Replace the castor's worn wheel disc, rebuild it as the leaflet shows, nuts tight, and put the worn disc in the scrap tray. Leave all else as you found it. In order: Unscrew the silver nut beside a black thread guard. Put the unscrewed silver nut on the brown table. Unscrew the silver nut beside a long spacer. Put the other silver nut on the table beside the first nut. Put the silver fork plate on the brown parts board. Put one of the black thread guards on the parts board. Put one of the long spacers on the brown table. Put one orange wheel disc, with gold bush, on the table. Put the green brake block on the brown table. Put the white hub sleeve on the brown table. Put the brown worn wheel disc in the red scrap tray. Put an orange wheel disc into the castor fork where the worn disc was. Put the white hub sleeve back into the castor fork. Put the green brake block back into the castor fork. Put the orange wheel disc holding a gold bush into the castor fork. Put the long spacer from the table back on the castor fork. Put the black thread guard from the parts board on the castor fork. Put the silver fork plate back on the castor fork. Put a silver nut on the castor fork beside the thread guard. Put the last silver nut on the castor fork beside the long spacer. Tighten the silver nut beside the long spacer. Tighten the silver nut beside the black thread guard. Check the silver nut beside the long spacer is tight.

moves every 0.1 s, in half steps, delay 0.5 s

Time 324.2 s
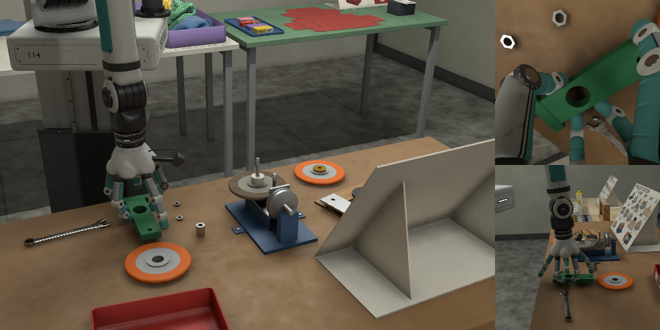C526 R444660519502600496410500455041t500470646i589471645m518523646r484521645l401468641e432498538

R500502502
R498502502
R498502502
R498502502t501517492m499488496
R498504502
R497504504
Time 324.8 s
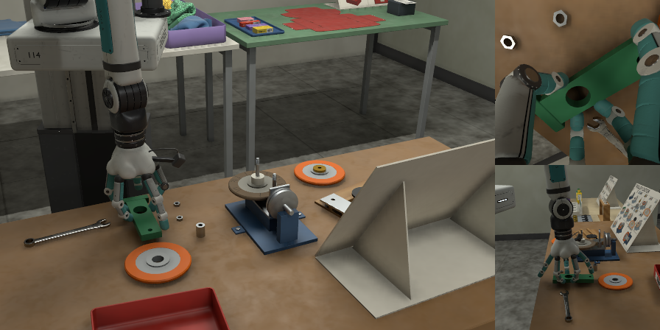C526 R444661519502600496410500455041t500470646i589471645m518523646r484521645l401468641e432498537

R497504504
R498504502
R498504502
R498504502
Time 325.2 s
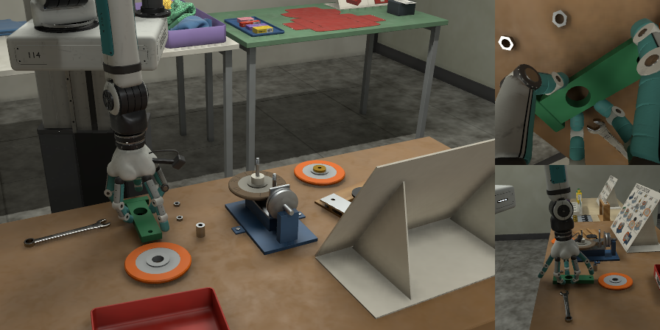C526 R444662519502600496410500455041t500470646i589471645m518523646r484521645l401468641e433499537

R500504502
R500504502
R498498502
hold
